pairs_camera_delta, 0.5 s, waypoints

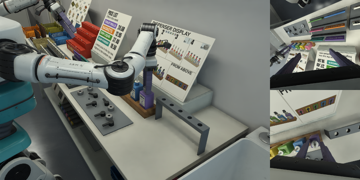R 54 -8 980, 0 85 53, 15 52 -84, 49. L -355 -326 1245, 60 78 20, -32 0 95, 128. Base. Camera 1445, 0 -86 -51

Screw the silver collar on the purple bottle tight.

R: position x=+0 y=+0 z=-1 rotation rx=+0.1 ry=-29.6 rz=-18.0 | L: position x=+0 y=-1 z=+0
